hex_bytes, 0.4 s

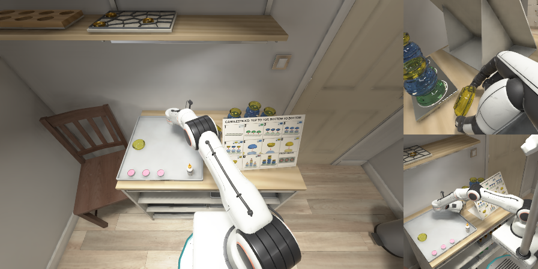R 89 792 700, 60 63 50, 64 0 -77, 41, tips 22 23 176, 21 108 178, 9 63 89, -15 61 79, -31 59 72. Base. Head 0 50. Camera 828, 0 77 64, 100 0 0

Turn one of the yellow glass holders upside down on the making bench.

7958067E78026317FECFE80282980080C7DD7F9800800800800800800800800800800800800800800
